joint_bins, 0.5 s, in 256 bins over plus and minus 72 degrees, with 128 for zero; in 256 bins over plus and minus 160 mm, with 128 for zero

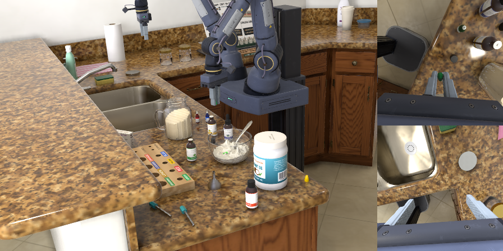R joints -7 21 -66 75 8 79 -46, 357 -549 239, 0 0 -100, -17 -99 0, 110. L joints -42 18 -53 124 -9 42 108, 348 260 93, 0 0 -100, 93 37 0, 12. Torso joints 584. Base. Camera 1149 1941 732, -35 -86 -37, -91 40 -7

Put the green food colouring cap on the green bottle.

128 128 128 128 128 128 128 255 157 130 122 114 139 130 115 0 128 128 128 128
